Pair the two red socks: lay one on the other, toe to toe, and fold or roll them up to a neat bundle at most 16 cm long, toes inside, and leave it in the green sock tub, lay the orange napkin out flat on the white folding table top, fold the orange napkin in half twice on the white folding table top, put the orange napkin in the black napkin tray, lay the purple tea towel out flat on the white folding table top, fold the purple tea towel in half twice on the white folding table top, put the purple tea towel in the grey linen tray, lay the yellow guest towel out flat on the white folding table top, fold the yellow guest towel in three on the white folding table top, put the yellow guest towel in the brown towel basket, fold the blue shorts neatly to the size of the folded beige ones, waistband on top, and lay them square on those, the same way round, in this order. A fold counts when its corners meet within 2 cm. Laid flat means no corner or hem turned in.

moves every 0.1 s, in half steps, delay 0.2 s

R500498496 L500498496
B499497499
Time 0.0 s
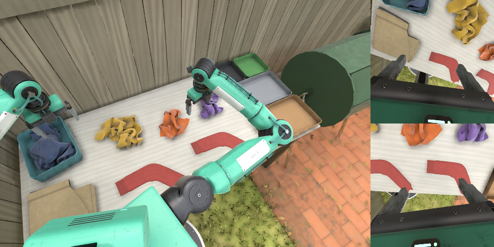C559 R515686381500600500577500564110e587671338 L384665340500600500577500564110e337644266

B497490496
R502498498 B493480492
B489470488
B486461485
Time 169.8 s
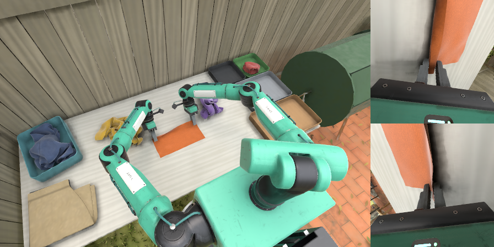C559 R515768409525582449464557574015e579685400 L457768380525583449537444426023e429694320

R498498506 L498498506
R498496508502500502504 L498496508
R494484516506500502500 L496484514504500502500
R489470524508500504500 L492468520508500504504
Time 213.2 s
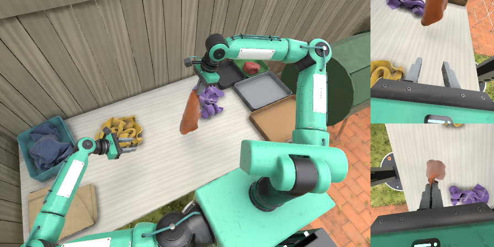C559 R513667385477597489456500590002e618626396 L439718349573558536545499410043e395676236

hold
hold
R504498498506486498500 L512500506502500498500
R506500496512472496500 L522500512
R506500494514466496500 L528502517502500496500
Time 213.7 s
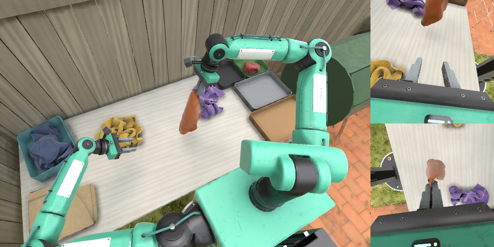C559 R513667385477597489456500590002e618626396 L439718349573558536545499410043e395676236

R508500494514466496500 L528502519
R508500496514468496500e488494500 L528502517502500498500
R506500496514468496500e488492498 L526500515502500498500
R506498494514468496500 L526500515502500496500
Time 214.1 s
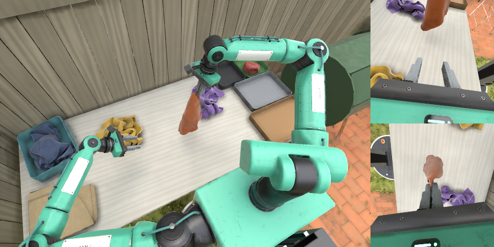C559 R514667385482598494435493576002e616626397 L444719353575555537544500410043e395678240

R506498494514468496500 L526502515
R506498496514466496500 L526502517502500498500e499504526
R506500496514466496500 L528502519502500496500
R504498496516468496500 L528502519502500496500
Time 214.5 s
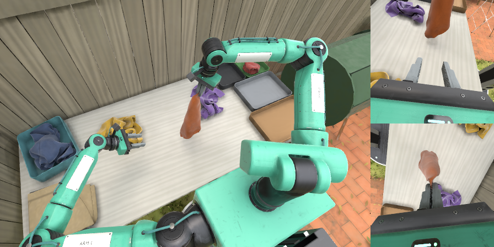C559 R514667384486599500419488557002e614624396 L449720356576553537544500410043e395680243

R504498496516468496500 L526502517
R504498496514466496500 L526500517502500498500
R506498496514466496500e494494498 L526500517502500496500
R504498496514468496500 L524502517502500496500
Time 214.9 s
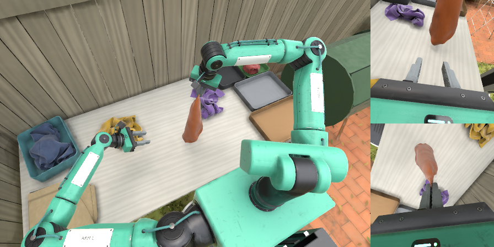C559 R515668383488599508407486534002e612624396 L455721360577551538544500410043e395681248

R504498496514468496500 L526502515
R504498496514468496500 L526502515502500498500
R504498496514468496500 L526502517502500496500
R504498496514468496500 L526502517502500496500
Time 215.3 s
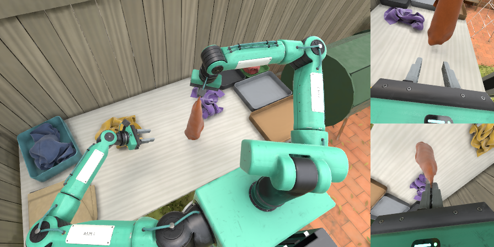C559 R515667383488598516401487509002e611623396 L459721364578549538544500410043e395683252

R504498496516466496500 L526502517
R504498494514466496500e500496498 L526500517502500498500
R504498494514468496500 L526500515502500496500
R502498496514468496500 L526502515e503506524
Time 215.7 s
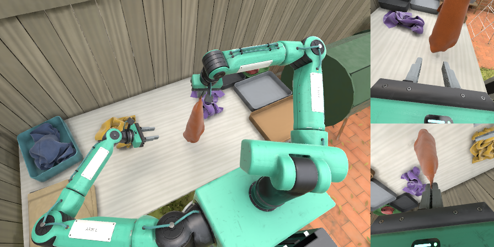C559 R515667382486596523402490483002e611623396 L465722368580546539544500410043e396686256

R502498496514468496500 L526502515502498496500e503506526
R502498496514466496500 L526502517
R502496496514468496500 L526502517502500498500
R502498496508480498500 L518498510
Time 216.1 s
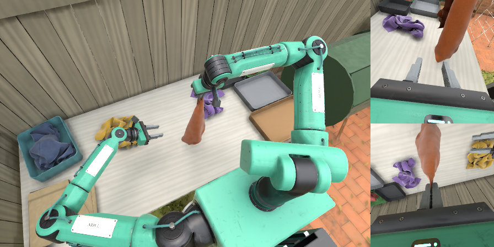C559 R515667382483594530409496459002e612622396 L469723371581543540544499410043e397687261

L508498502
R502498498500500500500
hold
hold
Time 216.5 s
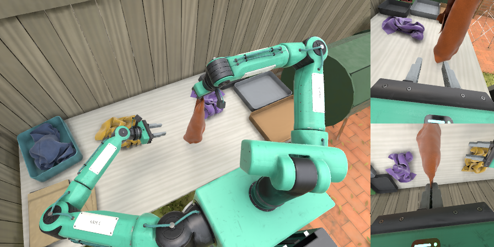C559 R515667381480593532414500448002e613623396 L472723373581543540544500410043e397689264

hold
L502500500
L500500500
hold
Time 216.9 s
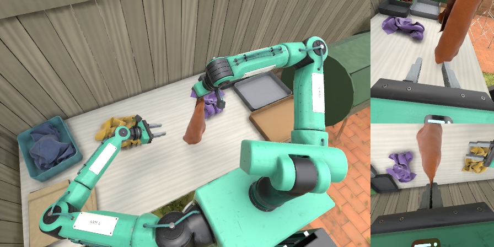C559 R515667381481593532414500449002e613623396 L472723373581543540544500410043e397689264

hold
hold
hold
hold
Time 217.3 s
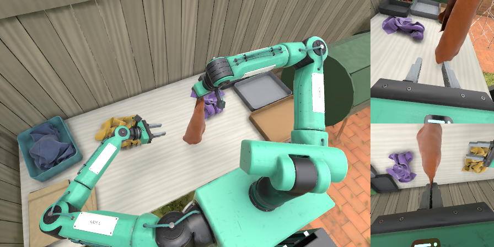C559 R515667381481593532414500449002e613623396 L472723373581543540544500410043e397689264

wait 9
R504500500492504496500 L508490494500498500500
R506500504482510490500 L512484488500496500500
R506500506476512487500 L514480486500496500500
R506500506476512489500e488506504 L516482486500496500500
R506500506476510489500 L516482486500496500500
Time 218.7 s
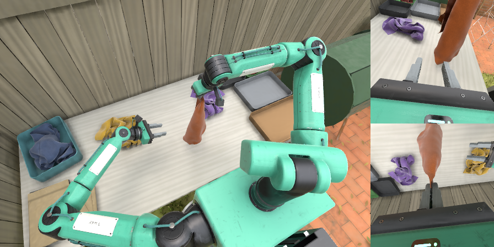C559 R515667382485595527412500452002e611624396 L473722372581543541546500411043e397688263

R506498506478510488500 L514480486500494500500
R506498506478512490500 L514480486
R506496506478516490500 L514480486500496500500
R504496504486534494500 L514484490500494500500
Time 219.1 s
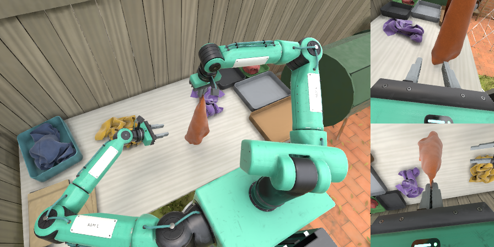C559 R516668384495599510409500459002e609625397 L476718370579543544549500413043e396685260

R504498500496556498500e496486494 L514486494500494500500
R504498498500566500500e502480492 L512486496500494500500
R504498498500566500500e502480492 L512484496500494500500
R502498498500566500500e500484492 L512486496500494500500
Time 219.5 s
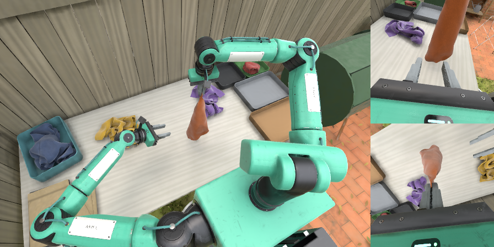C559 R516667385501600500401501484002e607625397 L478715368577543547552499415043e395683258

R500498500500568500500e500484492 L512488496500494500500
R502498498500568500500e500482492 L510486498500494500500
R502498498502568500500e500482492 L510486498500494500500
R502498498502568500500e500482490 L512488496502494500500
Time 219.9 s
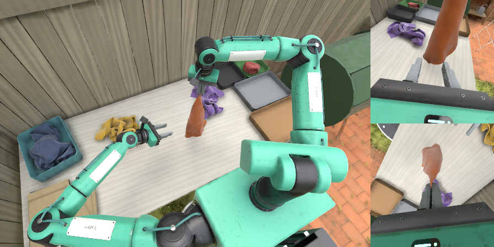C559 R516667385501600500406501533002e608621395 L480712367575542550556499417043e395681258

R502498498500568500500e500482490 L512488496502494500500
R502498498500566502500e500482490 L510486496500492500500
R502498498500566502500e500482490 L510486496500492500500
R504498498500568500500e500482488 L512486496500494500500
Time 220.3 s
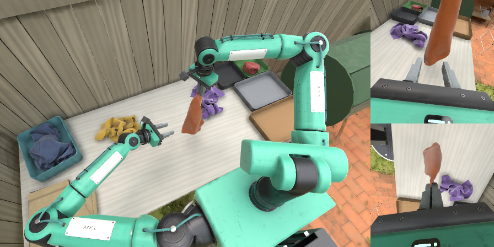C559 R516667384501600500434501575002e608616393 L482710367573542554560500420043e395678258

R504498498500568500500e498482488 L514486496500494500500
R502498498500568500500e498482488 L512486498500494500500
R502498498500566500500e498482488 L510486498500494500500
R502498498500566500500e498480488 L508492498e500484508
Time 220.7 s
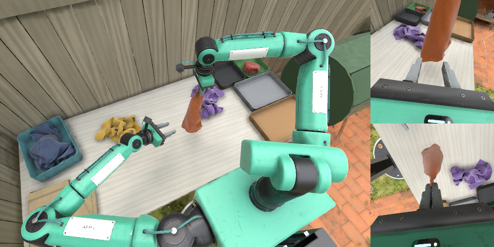C559 R516667384500600500478500598002e609612390 L484707366570542558564500423043e394675258

R504498498500568500500e498480488
R504498498500568500500e498480486
R502498498500568500500e496480484
R502498498500568502500e496478484
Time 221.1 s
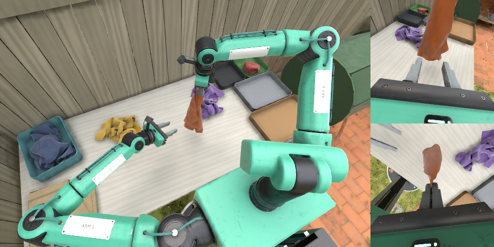C559 R516667384500600500527500596002e609607387 L485706366568542560566500425043e394671258

R504498500500566500500e496478484
R504498498500566500500e494480484
R502498498500566500500e494480482
R502498500500568500500e494478482
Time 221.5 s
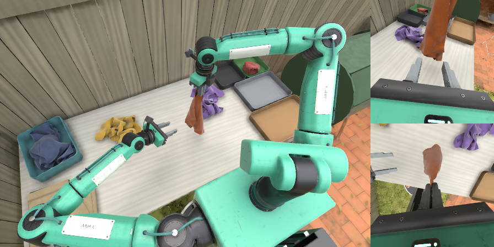C559 R516667384500600499570500571002e609602383 L485706366568542560566499425043e394672258

R504498500502568500500e494478482
R504498498502568500500e492478480
R504498498500568500500e492478478
R502498498500568502500e494490490
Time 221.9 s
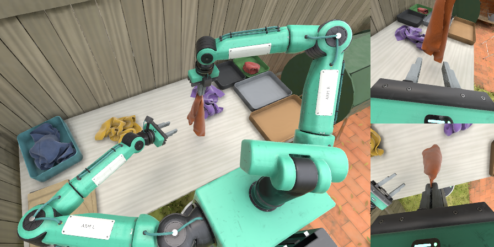C559 R516667385500600500596500529002e608597379 L485706366568542560566499425043e394672258

R502498498500568502500e496500500
R502500498500566500500e498506506
R502498500500566500500e496506506
R504498498500568500500e496498498
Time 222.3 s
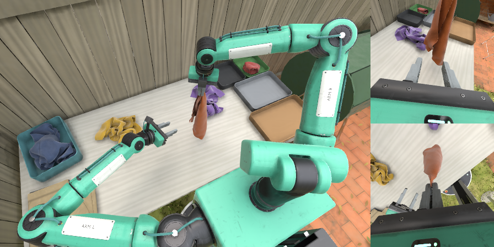C559 R516667384500600500598500478002e608594376 L485706366568542560566499425043e394672258

R504498498500564500500e498504504
R504498498500538500500e498510510
R504500500500514500500
hold
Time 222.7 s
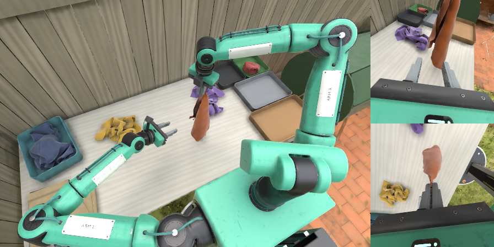C559 R516667384500600500576500435002e608594376 L485706366568542560566499425043e394672258

R502498498
hold
hold
hold
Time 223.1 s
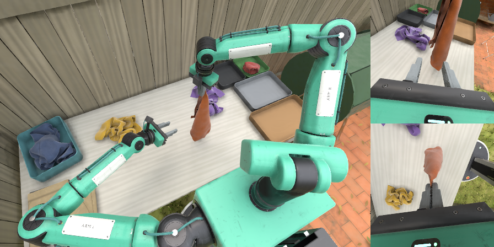C559 R516667384500600500572500431002e608595376 L485706366568542560566499425043e394672258

hold
hold
hold
hold
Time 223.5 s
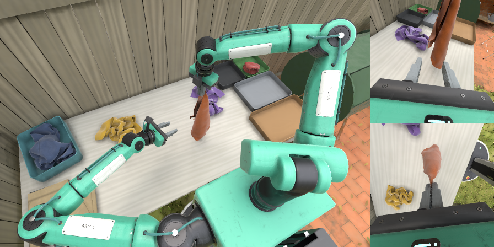C559 R516667384500600500572500431002e608595376 L485706366568542560566499425043e394672258

hold
hold
hold
hold
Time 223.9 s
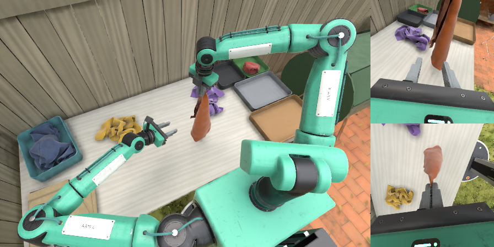C559 R516667384500600500572500431002e608595376 L485706366568542560566499425043e394672258

hold
hold
hold
hold
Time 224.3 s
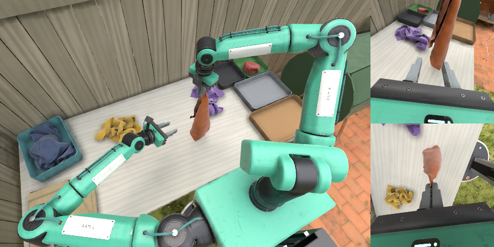C559 R516667384500600500572500431002e608595376 L485706366568542560566499425043e394672258

hold
hold
hold
hold
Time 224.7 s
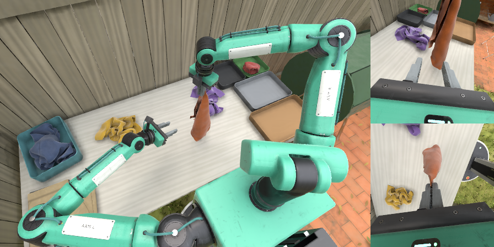C559 R516667384500600500572500431002e608595376 L485706366568542560566499425043e394672258

hold
hold
L514504512500498500503
L525510525502498498496
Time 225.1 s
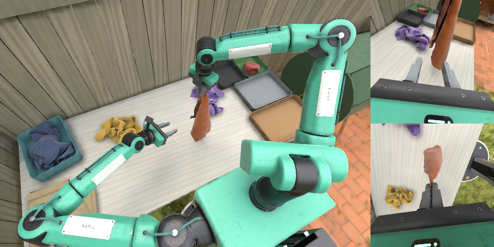C559 R516667384500600500572500431002e608595376 L485706366568542560566499425043e394672258

L531514531
L531516529502498498496
L529514527504496498500
L529514527504496498500
